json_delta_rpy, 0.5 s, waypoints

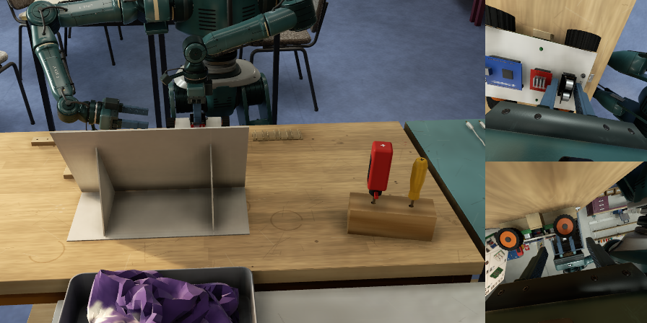R 316 -292 85, 9 97 -21, -100 9 0, 74. L 346 -141 83, 0 0 -100, -98 18 0, 31. Base. Camera 1769 -355 844, -82 20 -54, 24 97 0

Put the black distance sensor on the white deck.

{"right": {"position": {"x": -5.5, "y": -11.0, "z": 8.9}, "grip": 0.75}, "left": {"position": {"x": -0.8, "y": 0.1, "z": 26.8}}, "base": {"forward": 0.1, "left": 0.0, "turn_left": 0.0}}
